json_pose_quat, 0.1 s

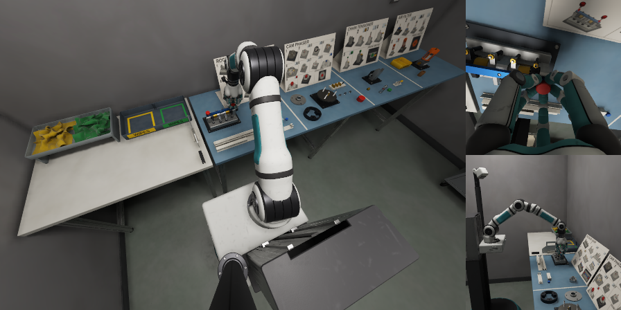R 685 -134 109, 0 0 -100, -67 -74 0, 20, tips 0 -18 146, 17 -6 147, 11 14 147, -10 14 147, -17 -5 146. Base. Camera 4 159 783, 46 -20 -87, -39 -92 0
{"arm": {"position": [0.685, -0.134, 0.109], "rotation": [0.000, 0.932, -0.362, -0.001], "gripper": 0.020, "thumb": [0.000, -0.018, 0.146], "index": [0.017, -0.006, 0.147], "middle": [0.011, 0.014, 0.147], "ring": [-0.010, 0.014, 0.147], "little": [-0.017, -0.005, 0.146]}, "base": [0.000, 0.000, 0.000]}

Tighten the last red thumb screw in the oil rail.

{"arm": {"position": [0.686, -0.134, 0.109], "rotation": [0.000, 0.827, -0.563, 0.001], "gripper": 0.005, "thumb": [0.000, -0.004, 0.139], "index": [-0.002, 0.000, 0.135], "middle": [-0.001, -0.003, 0.135], "ring": [0.002, -0.003, 0.134], "little": [0.004, -0.001, 0.134]}}
